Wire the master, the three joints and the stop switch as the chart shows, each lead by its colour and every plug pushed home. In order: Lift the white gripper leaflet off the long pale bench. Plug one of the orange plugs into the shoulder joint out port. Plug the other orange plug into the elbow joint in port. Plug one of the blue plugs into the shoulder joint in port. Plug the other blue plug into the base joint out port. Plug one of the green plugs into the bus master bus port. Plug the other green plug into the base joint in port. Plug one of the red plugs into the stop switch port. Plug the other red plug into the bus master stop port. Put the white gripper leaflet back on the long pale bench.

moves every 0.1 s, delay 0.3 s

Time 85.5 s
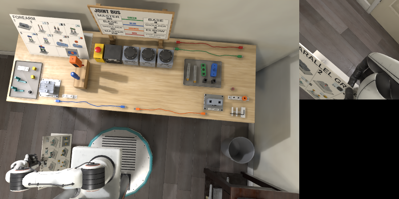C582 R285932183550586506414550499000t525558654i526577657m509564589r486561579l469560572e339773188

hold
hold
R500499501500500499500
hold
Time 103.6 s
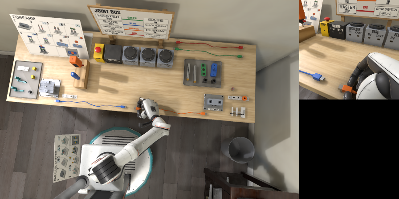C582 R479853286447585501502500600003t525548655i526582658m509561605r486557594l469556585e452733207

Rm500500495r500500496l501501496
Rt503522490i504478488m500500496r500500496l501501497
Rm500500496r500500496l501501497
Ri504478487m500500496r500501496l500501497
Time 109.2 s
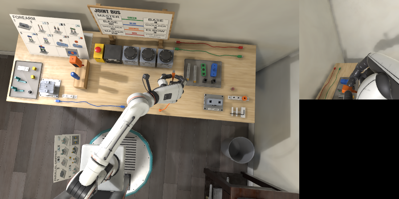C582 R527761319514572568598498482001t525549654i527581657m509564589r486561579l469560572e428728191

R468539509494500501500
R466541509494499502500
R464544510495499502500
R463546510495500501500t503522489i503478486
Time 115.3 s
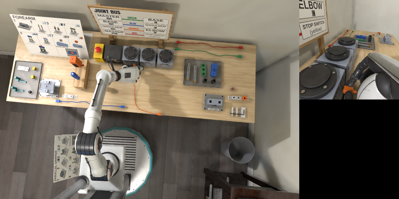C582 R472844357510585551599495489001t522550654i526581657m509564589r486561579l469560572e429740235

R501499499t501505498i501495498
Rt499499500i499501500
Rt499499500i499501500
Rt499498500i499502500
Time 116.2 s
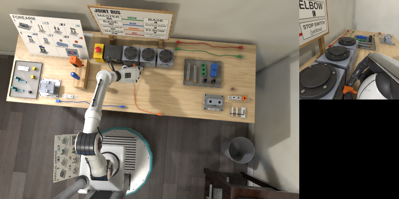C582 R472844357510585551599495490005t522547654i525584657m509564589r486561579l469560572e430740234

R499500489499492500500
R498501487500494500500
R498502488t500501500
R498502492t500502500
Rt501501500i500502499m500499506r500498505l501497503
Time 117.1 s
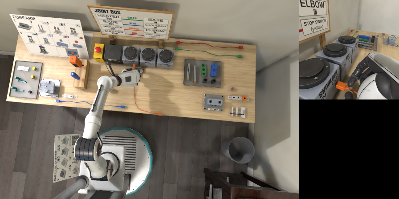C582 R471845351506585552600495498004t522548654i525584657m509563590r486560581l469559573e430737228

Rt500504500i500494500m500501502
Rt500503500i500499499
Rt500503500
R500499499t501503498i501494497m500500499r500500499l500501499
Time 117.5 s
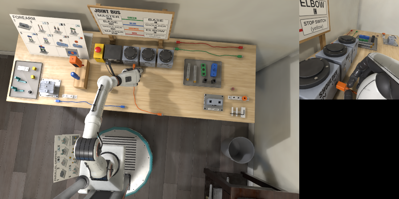C582 R471845351506586551600495498000t524553654i526581657m509561605r486557593l470555585e430737229

Rt501507496i502488495m500500495r500500496l501501496
Rt502511494i503485493
R500499502i503486492m500500495r500500496l501501496
R499499504500500500500i503486492m500500496r500500496l501501496
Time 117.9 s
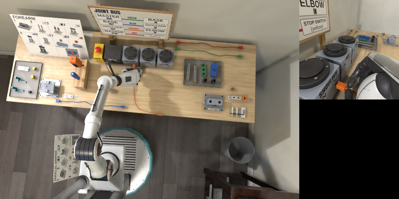C582 R471845351506586551600495498000t524555655i526581657m509562605r486557593l470555585e430737228

R498498506500501500500m500500496r500500496
R498498507m500500496r500501496l500501497
R497498508m500500496r499501496l500501497
R497498509500500500500m500500496r499501496l500501497
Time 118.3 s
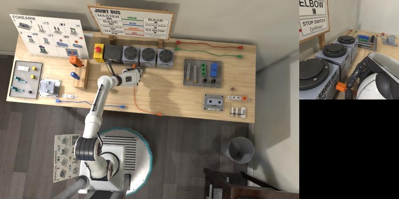C582 R472845352506586551600495497000t524555654i527579658m509562598r486558588l470557579e430737229

R497497510m500500496r499501496l500501497
R497498510
Rm500501497r500502498l500501498
hold
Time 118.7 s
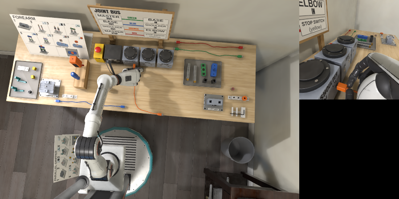C582 R472845352507586551600495495000t523556653i527580658m509562594r486558583l470558576e430738230

R497498506
hold
hold
R498498504
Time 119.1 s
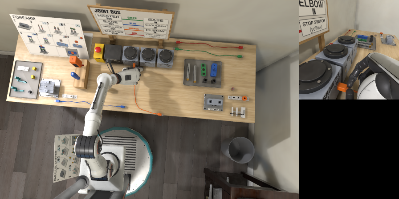C582 R472845353508586551600495494000t522556653i527580658m509563589r486560580l469559573e430738231

R499499501m500501500r499501499
R499499499t503506497i501489493m500500504r500500502l501499502
R499499499t502498500i499498497m500498510r500499505l501498505
R499499499t501493501i498504498m500500511r500499509l502496509
Rt501493502i499505499m500500509r500498506l501497509
Rt501494502i499505500m500500503r500499503
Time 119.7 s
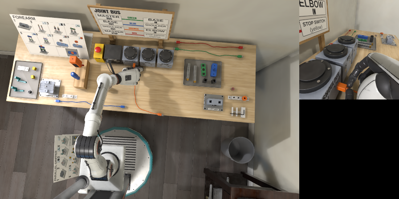C582 R472845353507586551600495495000t523556653i527580658m509563590r486560580l469559573e430738231

Rm499500503r500500503
Rt500499500m499500503r500500503l500500502
Rt500501500r500500503
R500497498501501500500i500499500m500500502r500499502
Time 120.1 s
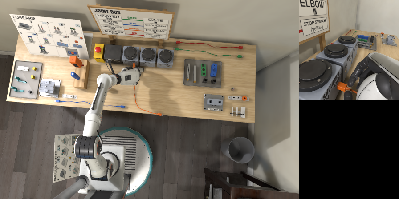C582 R471845353507586551600495495004t524548655i526585657m509562602r486558589l470555583e430738231

R500487493503504501500r500499502
R500477486505509502500t499497500i499502500r500499502
R504472473505515502500t499491500i499508500
R511473462505520503500
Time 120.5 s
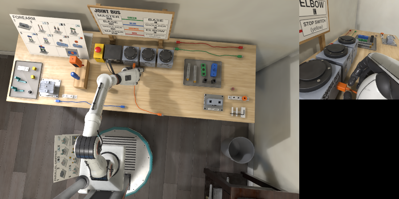C582 R471845353507586551600495495005t525548655i525586657m509562604r486558592l469555585e430738230

R517475453505524503500
R520478449505526504500
R520484448504527504500
R521489449503528504500
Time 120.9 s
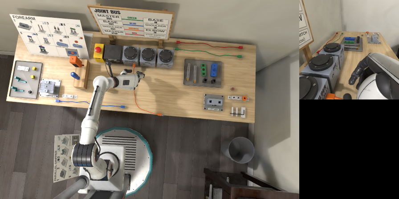C582 R474834342516582556597499474015t524541655i525592657m509562605r486557594l470555585e428733221

R520497452501529503500
R520503455499529503500
R520510458498529503500
R519515459497529503500
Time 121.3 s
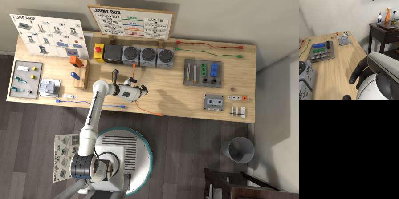C582 R483826320532579552579508439017t524539655i524594657m509562605r486557594l470555585e429730211

R519519462496528502500
R519520464495528502500
R517520467495527502500
R515517471495525501500
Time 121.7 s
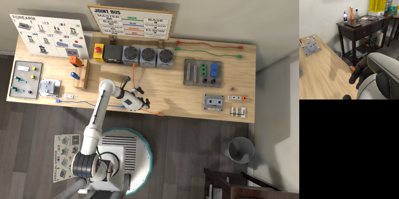C582 R492829301547582534547510412017t524539655i524594657m509562605r486557594l470555585e431731214

R513514476496521501500
R511512480497517501500
R509509484497514501500
R506507488498511500500
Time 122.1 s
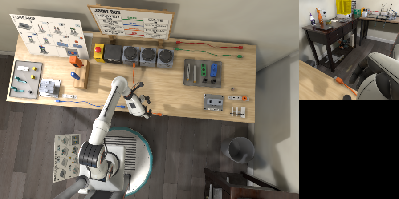C582 R500838285553584509509505401017t524539655i524594657m509562605r486557594l470555585e436735224

R503504493499506500500
hold
R500499499
hold
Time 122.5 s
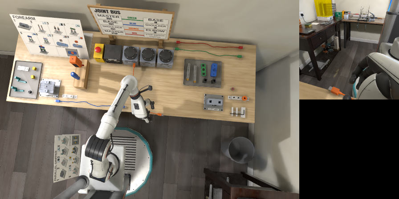C582 R503842278553585495489501401017t524539655i524594657m509562605r486557594l470555585e441739230

R502500499
R510506500
R518512500
R521514500499500500500
R518513500
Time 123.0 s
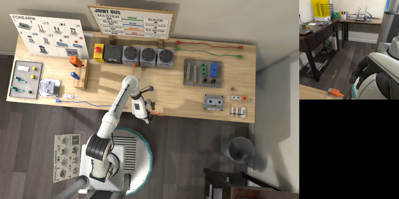C582 R504843277552585493486500401017t524539655i524594657m509562605r486557594l470555585e442739230

R512512499
R505511498
R501506499
hold
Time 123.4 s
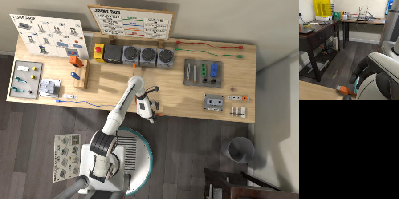C582 R512848277552585492485499401017t524539655i524594657m509562605r486557594l470555585e446742235

hold
hold
hold
R500500500
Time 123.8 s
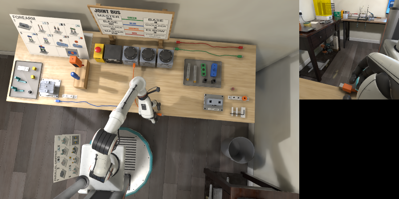C582 R514852277552585492485500401017t524539655i524594657m509562605r486557594l470555585e447743236

R501501500
R501502500501500500500
R501502499
R500501499
R500502499
R500502499
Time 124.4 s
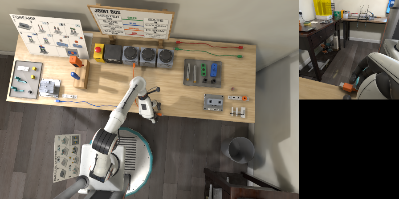C582 R514852277552585492486500401017t524539655i524594657m509562605r486557594l470555585e447743236

R500502499
R499502499
R500499499
R500499499
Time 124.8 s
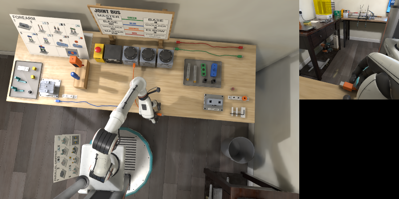C582 R514853277552585493486500401017t524539655i524594657m509562605r486557594l470555585e448744236

hold
hold
hold
Rt500501500
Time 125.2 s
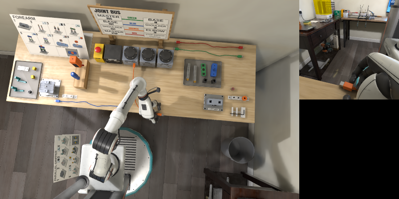C582 R514854277552585493486500401017t524539655i524594657m509562605r486557594l470555585e448744236

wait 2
Rt500502500i500498500
R500498499t500505500i500495500
Rt500504500i500495500
Rt500503500i500494500
Rt500502500i501494500
Ri501494500
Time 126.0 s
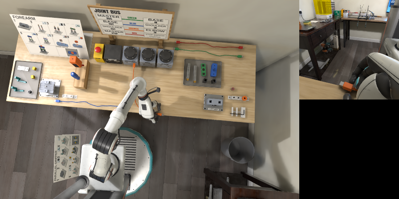C582 R514853277552585493486500401012t524543655i525591657m509562605r486557594l470555585e448744236

Rt500503500i501494500
Rt500503500i501494500
Rt500504499i500494499
Rt501504497i501494496r500500499l501500499
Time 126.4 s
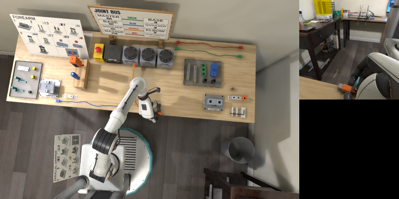C582 R514853277552585493486500401007t524546655i525585657m509562605r486557594l470555585e448744236

Rt502513493i503487491m500500496r500500496l501501497
Rt503521490i505480487l501501496
Rt503521490i504479487m500500495r500500496l501501496
Rt503522490i505478487m500500496r500500496l501501496
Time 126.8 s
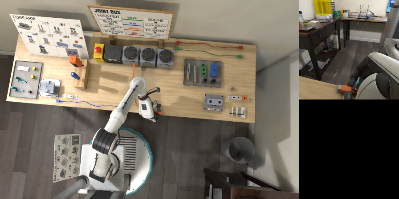C582 R514853277552585493486500401002t524548655i526581658m509562605r486557594l470555585e448744236

Rm500500496r500500496
Rm500500496r500501496l500501497
Rm500500496r500501496l500501497
Rm500500496r499501496l500501497
